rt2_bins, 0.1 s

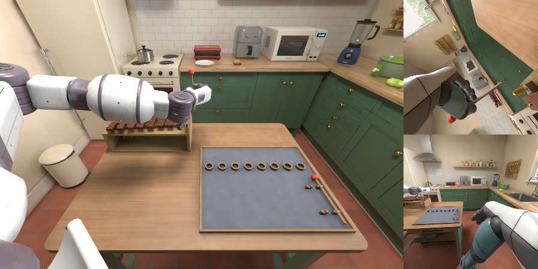R 401 -551 1152, -7 55 -83, 92 35 15, 119, tips 21 -13 152, 30 130 154, 6 130 155. L 740 555 1074, 50 86 -7, -86 50 1, 3, tips 22 -46 153, 34 -69 155, 9 -68 155. Base. Head 40 38. Camera 212 56 1370, 60 51 -61, 65 -76 0

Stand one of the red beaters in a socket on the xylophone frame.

0 128 128 128 128 128 128 0 128 128 128 128 128 128 128 128 128 128 136 127 130 126 129 255 128 128 128 128 128 128 128 128 128 128 128 128 128 128
